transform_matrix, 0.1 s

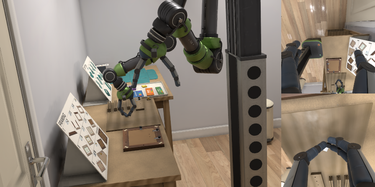R 477 -172 861, 1 -1 -100, 100 0 1, 4, tips 0 -11 145, 12 7 145, -12 11 146. L 358 497 1192, 2 2 -100, 99 -14 2, 126, tips 0 75 145, 12 -74 147, -12 -74 147. Base. Camera 447 1669 1502, -3 -96 -28, -99 6 -11
right matrix: 0.004 1.000 0.009 0.477 1.000 -0.004 -0.007 -0.172 -0.007 0.009 -1.000 0.861; gripper: 0.004; thumb: 0.000 -0.011 0.145; index: 0.012 0.007 0.145; middle: -0.012 0.011 0.146
left matrix: 0.140 0.990 0.020 0.358 0.990 -0.140 0.019 0.497 0.021 0.017 -1.000 1.192; gripper: 0.126; thumb: 0.000 0.075 0.145; index: 0.012 -0.074 0.147; middle: -0.012 -0.074 0.147
base: 0.000 0.000 0.000

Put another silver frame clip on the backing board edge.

right matrix: 0.212 0.977 0.005 0.481 0.977 -0.212 -0.001 -0.141 0.000 0.005 -1.000 0.861; gripper: 0.000; thumb: 0.000 -0.009 0.143; index: 0.012 0.008 0.145; middle: -0.012 0.007 0.145
left matrix: 0.140 0.990 0.020 0.358 0.990 -0.140 0.018 0.497 0.021 0.017 -1.000 1.192
